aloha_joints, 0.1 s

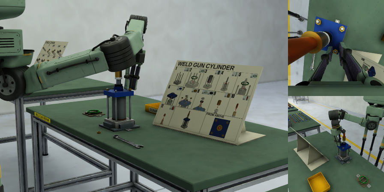R joints 49 104 -74 96 -65 103 -52, 699 37 176, -10 11 -99, 96 27 -7, 19. Torso joints 569. Base. Camera -196 -1355 408, 56 81 -17, 82 -57 0
[0.851, 1.817, -1.297, 1.675, -1.138, 1.789, -0.911, 0.16, 0.569, 0.000, 0.000, 0.000]

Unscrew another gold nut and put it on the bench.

[0.856, 1.846, -1.324, 1.669, -1.117, 1.765, -0.702, 0.23, 0.569, 0.000, 0.000, 0.000]
